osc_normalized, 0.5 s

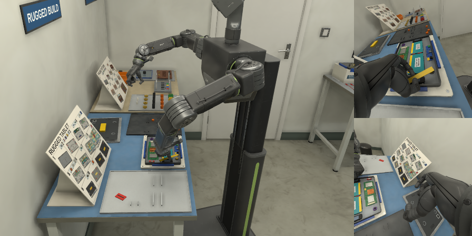R 402 -377 302, -13 28 -95, 91 42 0, 30, tips 13 10 91, 13 69 91, 6 37 62, -9 34 55, -18 33 50. L 314 -27 46, -37 -6 -93, -16 99 0, 2, tips 15 -27 91, 16 -47 92, 6 -37 55, -8 -35 49, -18 -35 44. Base. Camera 661 1101 875, -29 -84 -46, -95 31 3

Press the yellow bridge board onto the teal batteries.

[0.000, -0.002, 0.000, 0.000, 0.000, 0.000, 0.25, 0.000, 0.000, 0.000, 0.000, 0.000, 0.000, 0.000, 0.000, 0.000, 0.000, 0.000, 0.000, 0.000, 0.000, 0.000, -0.058, -0.383, -0.042, -0.006, -0.004, -0.465, 0.99, 0.000, 0.000, 0.000, 0.000, 0.000, 0.000, 0.000, 0.000, 0.000, 0.000, 0.000, 0.000, 0.000, 0.000, 0.000, 0.000, 0.000, 0.000]
